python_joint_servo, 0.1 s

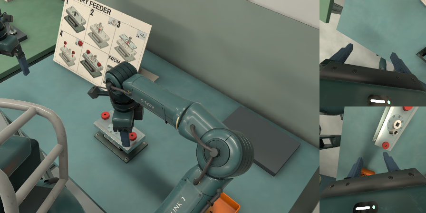R joints 142 26 -113 105 -45 83 142, 366 -79 167, 1 1 -100, 97 25 1, 60. L joints -31 133 36 77 126 -95 13, 473 396 179, 0 0 -100, 0 -100 0, 110. Torso joints 256. Base. Camera -116 -350 874, 63 23 -74, 35 -94 0
right.servo_j([2.482, 0.454, -1.976, 1.829, -0.784, 1.457, 2.474])
right.gripper.move(0.060)
left.servo_j([-0.547, 2.324, 0.629, 1.340, 2.194, -1.652, 0.228])
left.gripper.move(0.110)
torso.move(0.256)
base.move(0.000, 0.000, 0.000)

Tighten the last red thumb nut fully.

right.servo_j([2.551, 0.520, -1.934, 1.932, -0.730, 1.491, 2.474])
